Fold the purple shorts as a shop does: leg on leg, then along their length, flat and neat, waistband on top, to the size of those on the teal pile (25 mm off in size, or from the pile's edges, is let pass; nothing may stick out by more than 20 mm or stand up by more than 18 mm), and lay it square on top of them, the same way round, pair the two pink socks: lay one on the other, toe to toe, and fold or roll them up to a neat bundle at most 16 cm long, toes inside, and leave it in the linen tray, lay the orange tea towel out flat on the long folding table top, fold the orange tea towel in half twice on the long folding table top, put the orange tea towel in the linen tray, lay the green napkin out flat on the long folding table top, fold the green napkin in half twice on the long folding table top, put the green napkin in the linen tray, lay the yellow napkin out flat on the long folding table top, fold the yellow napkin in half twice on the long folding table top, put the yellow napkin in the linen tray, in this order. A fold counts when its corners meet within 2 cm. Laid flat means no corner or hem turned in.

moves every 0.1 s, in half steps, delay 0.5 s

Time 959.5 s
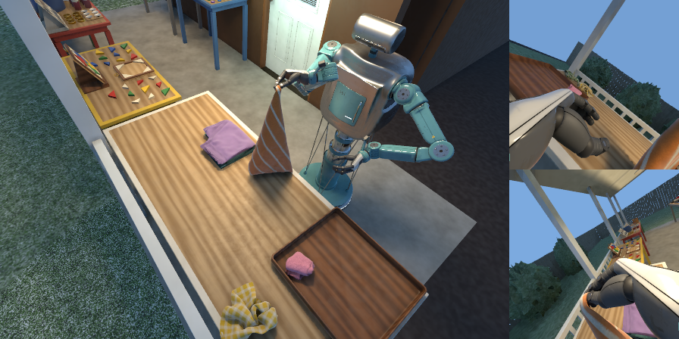C550 R528651485430529435432500573000t516548624i522553626m505544622e572687550 L607741464403519515516500599036t515479624i521428625m504427625e715704453

R500456500e518456499 L500454500e507460508
R500456500e516458499 L500456500e507460508
R500458500e516458499 L500456500e505460506
R500456500e517456498 L500456500e505460506
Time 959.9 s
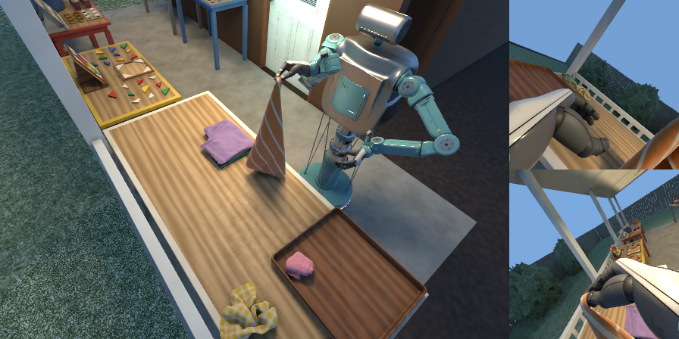C550 R527642485430529435432500573000t516548624i522553626m505544622e576678550 L608732464403519515516500599036t515479624i521428625m504427625e716696455

R500454500e517456498 L500454500e507460508
R500454500e517454498 L500454500e507460508
R498454499e518454496 L500454500501500498500e507458508
R498454499e518454496 L500454500e507460508
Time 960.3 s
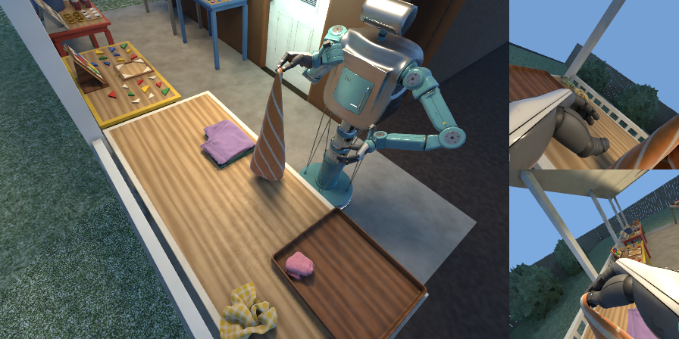C550 R527632485430529435432500573000t516548624i522553626m505544622e579669550 L608723464403519515516500599036t515479624i521428625m504427625e717687456

R500460500e511458498 L500460500e506464509
R500468500e506464502 L500468500e504470511
R500480500e503474502 L500480500e504480511
R498492499 L500490500
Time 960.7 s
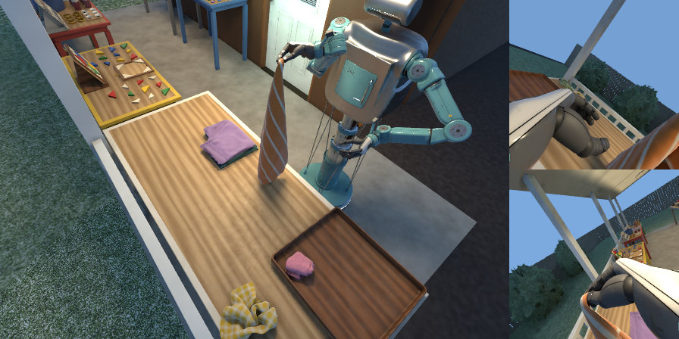C550 R527623485430529435432500573000t516548624i522553626m505544622e583660549 L608713464403519515516500599036t515479624i521428625m504427625e719679458

hold
hold
hold
hold
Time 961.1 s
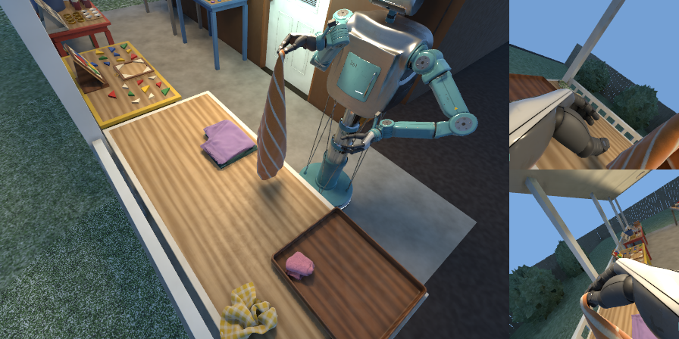C550 R527616485430529435432500573000t516548624i522553626m505544622e584653550 L608706463403520515516500599036t515479624i521428625m504427625e720672460

R502498501
hold
hold
hold
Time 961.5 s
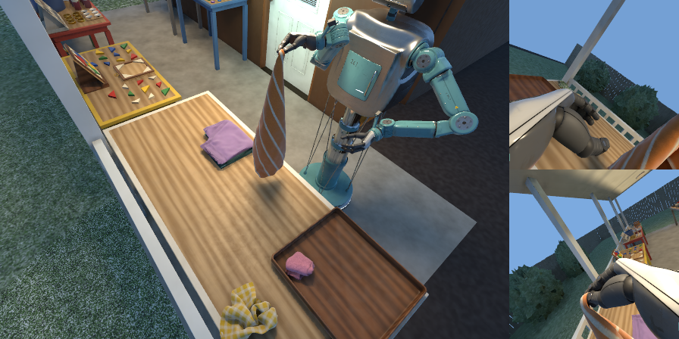C550 R527616485430529435432500573000t516548624i522553626m505544622e584652550 L608706464403520515516500599036t515479624i521428625m504427625e720672460

hold
hold
hold
hold
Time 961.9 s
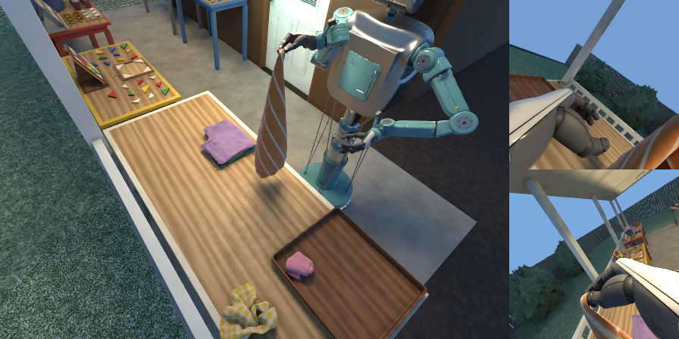C550 R527616485430529435432500573000t516548624i522553626m505544622e584652550 L608706464403520515516500599036t515479624i521428625m504427625e720672460

hold
hold
R500498500501500498500
hold
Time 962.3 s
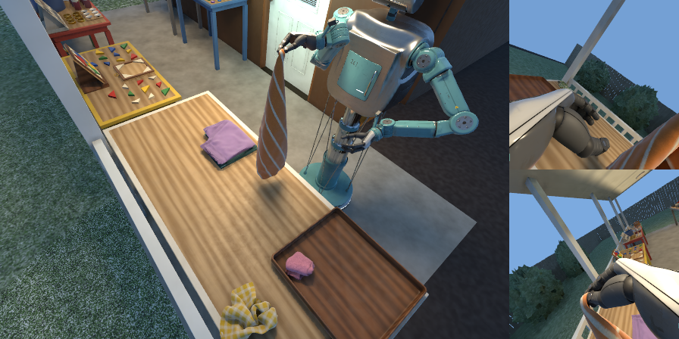C550 R527616485430529435432500573000t516548624i522553626m505544622e584652550 L608706464403520515516500599036t515479624i521428625m504427625e720672460

hold
hold
hold
hold
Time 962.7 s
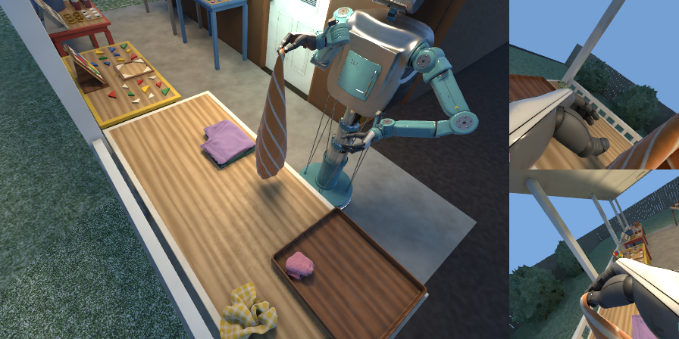C550 R527616485430529435432500573000t516548624i522553626m505544622e584652550 L608706464403520515516500599036t515479624i521428625m504427625e720672460

hold
hold
R502518501e492512507 L500512503
R505540504500502500500e484526515 L502526507
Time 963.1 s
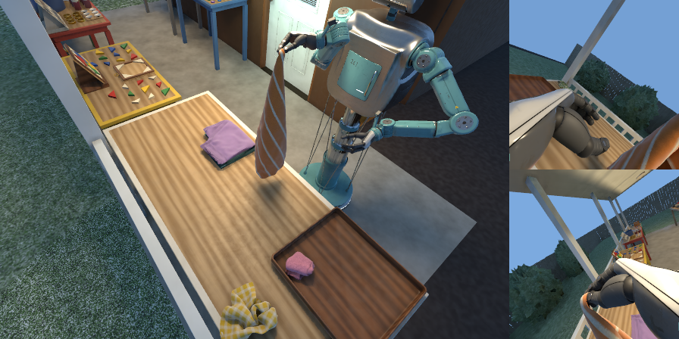C550 R527615485430530435432500573000t516548624i522553626m505544622e584652550 L608706464403520515516500599036t515479624i521428625m504427625e720672460

R508562509e478540523 L503542512
R512574511e474546531 L502550517
R518576516501496498500e471550538 L502556521
R523574520501492498500e468550546 L503558522500498497500
